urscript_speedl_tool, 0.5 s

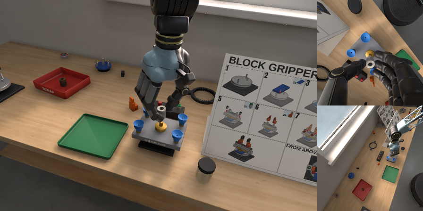R 30 336 430, -1 100 0, -91 -1 -42, 21, tips 0 -23 176, 30 19 177, 0 22 179, -30 19 177. Camera 473, 4 61 79, 100 -6 0

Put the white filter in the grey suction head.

speedl(in_tool([0.002, -0.003, 0.016, 0.00, 0.00, 0.00]), a=5)
rq_move(244)
set_thumb([0.000, 0.000, 0.000])
set_index([0.000, 0.000, 0.000])
set_middle([0.000, 0.000, 0.000])
set_ring([0.000, 0.000, 0.000])
